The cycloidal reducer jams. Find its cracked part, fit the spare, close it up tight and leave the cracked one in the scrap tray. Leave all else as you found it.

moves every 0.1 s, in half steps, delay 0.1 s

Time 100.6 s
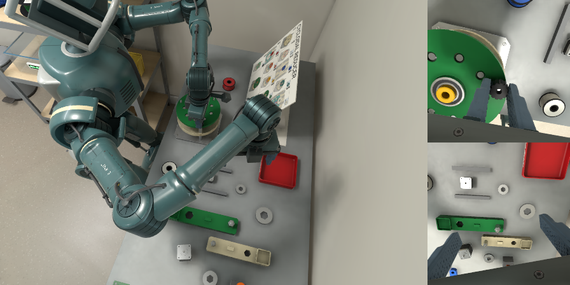C559 R528659326500600500600500505110e470626284 L495692380500600499487499401024e490632456

L502500500500390500500
L502500500500390500500e495478497
L502500502500392500500
L502500502500392500500
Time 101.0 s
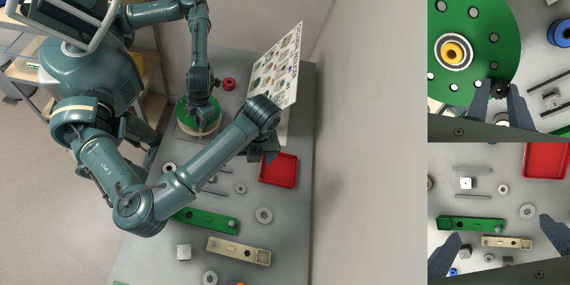C559 R528659326500600500600500505110e470626284 L495692380500600499564499423024e489628455

L502500502500392500500e495480497
L502500502500392500500
L502500502500392500500
L502500502500392500500e491474494
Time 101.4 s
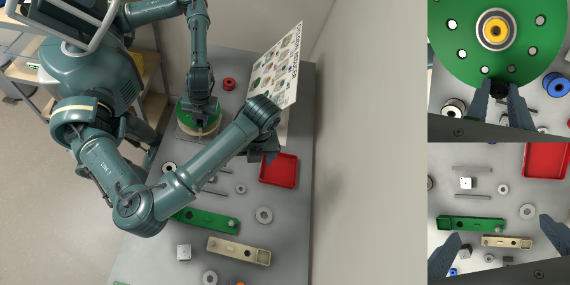C559 R528659326500600500600500505110e470625284 L495692380500600499600500495024e488624455

L502500502500392500500
L502498502500392500500
L500498502500392500500e487472491
L500498502500392500500
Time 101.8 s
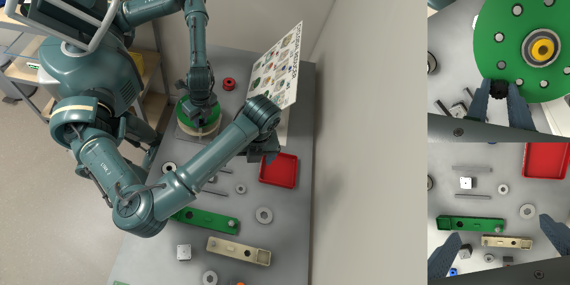C559 R528659326500600500600500505110e470626284 L495692380500600499571501570024e486619453

L500498502500392500500e486470489
L500498502500392500500
L500498500500392500500e484470487
L500498500500392500500
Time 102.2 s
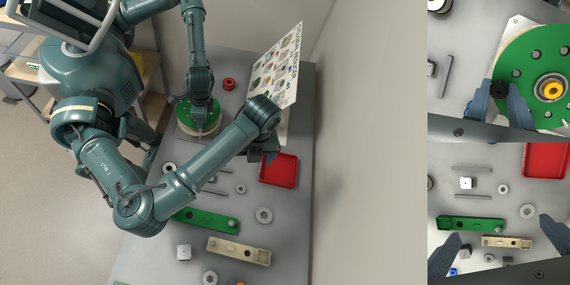C559 R528659326500600500600500505110e470626284 L495692380500600499497501600024e483613451

L500498500500392500500e481468484
L500498500500392500500
L500498500500392500500
L500498500500400500510e477470481
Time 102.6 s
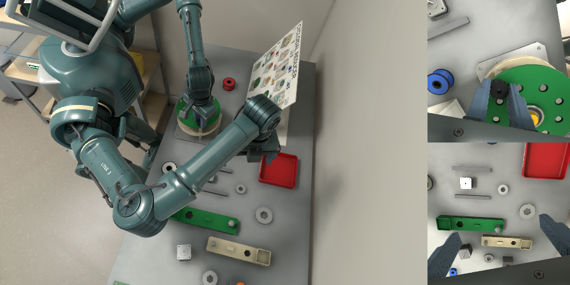C559 R528659326500600500600500505110e470626284 L495692380500600499424501565024e480606448

L500498500500438500506
hold
L500500500500498500500
hold
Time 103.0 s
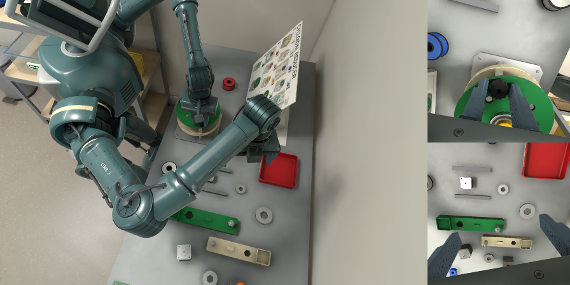C559 R528659326500600500600500505110e470626284 L495692380500600499403500522030e476602445

hold
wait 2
L500500500500546500500
L500500500500592500500e521526518
L502500500500606500500
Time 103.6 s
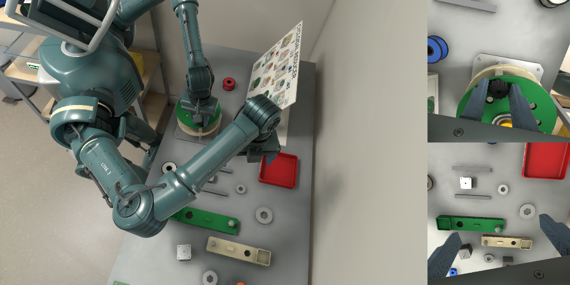C559 R528659326500600500600500505110e470626284 L495692380500600499407500536030e478604446

L500500500500608500500e519528518
L500500500500608500500
L500502500500606500500
L500502500500606500500e516528511
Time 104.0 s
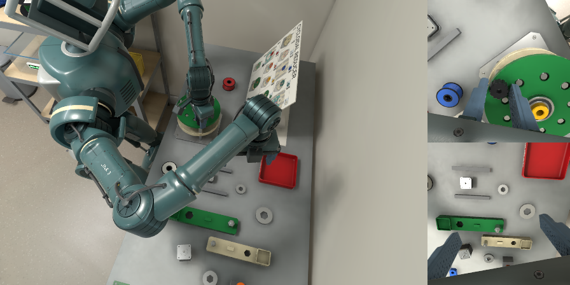C559 R528659326500600500600500505110e470626284 L495692380500600499463501593030e482610450

L500500500500608500500
L500500500502608500500e511524508
L500500500502608500500
L500500500500606500500
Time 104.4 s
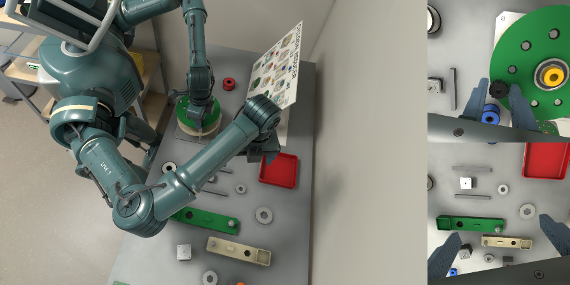C559 R528659326500600500600500505110e470626284 L495692380500600499543501590030e485616453

L500500500500606500500e509522508
L500502500500608500500
L500500500500608500500e507520504
L500500500500608500500
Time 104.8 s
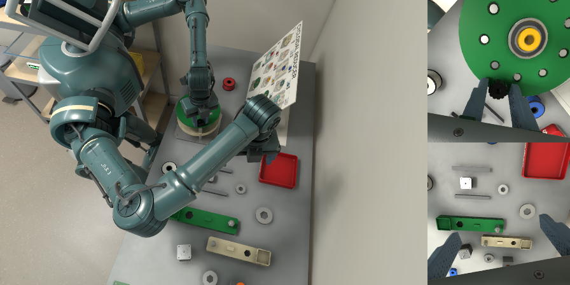C559 R528659326500600500600500505110e470626284 L495692380500600499596500530030e488622454

L500500500500608500500e505518503
L500502500500608500500
L500500500500608500500
L500500500500606500500e504514501
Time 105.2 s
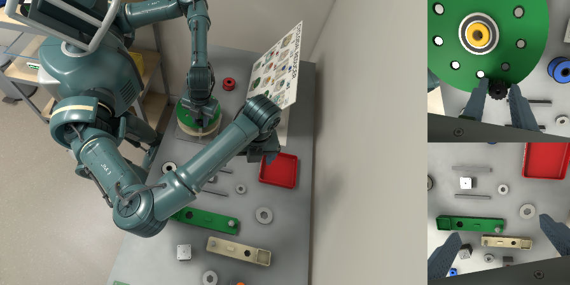C559 R528659326500600500600500505110e470626284 L495692380500600499586500450030e489627455

L500500500500606498500
L500500500500608498500
L500500500500608500500e504516503
L500500500502608500500
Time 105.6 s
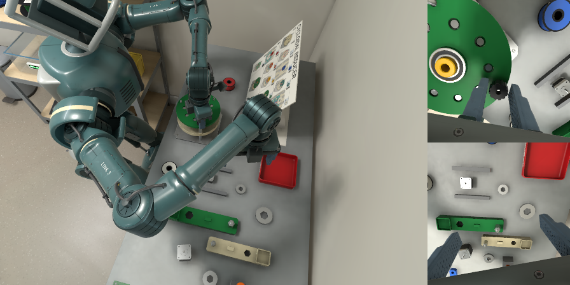C559 R528659326500600500600500505110e470626284 L495692380501600499522499402030e490631456

L500500500500608500500e502510500
L500502500500608500500
L500500500500608500500
L500500500500608500500e502510500
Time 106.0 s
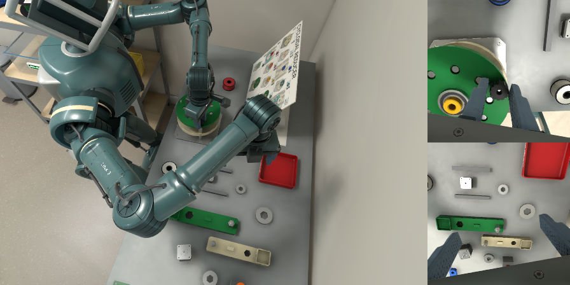C559 R528659326500600500600500505110e470626284 L495692380500600499443499418030e490634456

L500500500502600500500
L500500500500562500500
hold
L500500500500502500500
